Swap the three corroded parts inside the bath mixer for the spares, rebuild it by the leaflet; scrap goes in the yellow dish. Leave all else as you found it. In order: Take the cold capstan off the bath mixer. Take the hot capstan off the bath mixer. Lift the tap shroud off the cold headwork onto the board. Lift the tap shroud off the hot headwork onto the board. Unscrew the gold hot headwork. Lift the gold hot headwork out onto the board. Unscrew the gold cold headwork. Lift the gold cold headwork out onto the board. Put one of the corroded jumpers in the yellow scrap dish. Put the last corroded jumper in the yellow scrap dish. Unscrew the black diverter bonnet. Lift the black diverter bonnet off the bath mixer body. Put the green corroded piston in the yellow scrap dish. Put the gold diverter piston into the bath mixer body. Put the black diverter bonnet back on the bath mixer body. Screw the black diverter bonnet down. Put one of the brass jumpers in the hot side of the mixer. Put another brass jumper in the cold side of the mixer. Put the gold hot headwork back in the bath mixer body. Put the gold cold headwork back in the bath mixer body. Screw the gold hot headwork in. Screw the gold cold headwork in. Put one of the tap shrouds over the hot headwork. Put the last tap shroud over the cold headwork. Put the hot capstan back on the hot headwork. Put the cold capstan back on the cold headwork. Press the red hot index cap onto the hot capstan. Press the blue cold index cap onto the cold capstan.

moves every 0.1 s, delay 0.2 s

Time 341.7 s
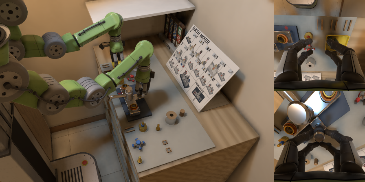C546 R509700443500600500546500589027t518478647i518522647m482506643r482493642e455649388 L473693493500600500467500595037t519526647i518474646m482474647r482526647e406639455

R500499502500481500500i500506500m500516503r500484503
R501499504500465500500t500500501i500500501m500511503r500490503
R501498506500454500500i500498500r500494501
R500498507501446500500m500504501r500497501
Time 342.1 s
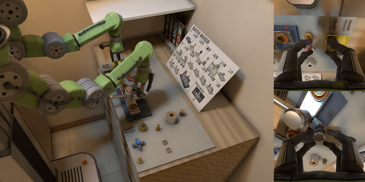C546 R509700443500600500541500591044t519470646i518529646m482522645r482477645e455648389 L473693493500600500467500595037t519526647i518474646m482474647r482526647e406639455

R498499507501443500500t500501500
R496499506500443500500t500503500i500497500m500497500r500502501
R495498506500443500500t500506500i500495500m500495500r500504500
R494499505500444500500m500495500r500505500
